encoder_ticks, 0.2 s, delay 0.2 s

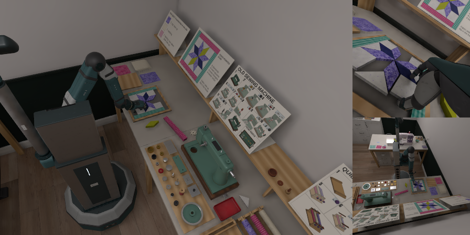R joints 76 31 140 -38 16, 194 -431 28, 20 -15 -97, 3 -99 16, 40, tips 16 9 124, 15 84 126, 6 43 74. Torso joints 558. Base. Camera -906 -142 1247, 58 -31 -75, -40 -91 7
2910,2398,3642,1615,2226,40,16,9,124,15,84,126,6,43,74,558,0,0,2048

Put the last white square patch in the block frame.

2907,2382,3645,1628,2230,34,15,16,124,15,79,126,6,43,74,558,0,0,2048
